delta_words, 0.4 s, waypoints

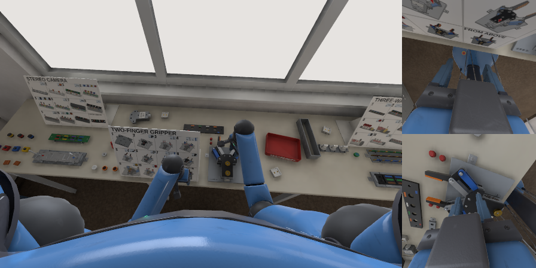R 174 781 361, 0 100 1, 41 0 -91, 34. L -101 785 210, 0 100 0, 100 0 -7, 72. Base. Camera 886, 0 86 51, 100 0 0

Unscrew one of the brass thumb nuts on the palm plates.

R left 36 down 1 near 52 cw 28 L right 0 B500500500
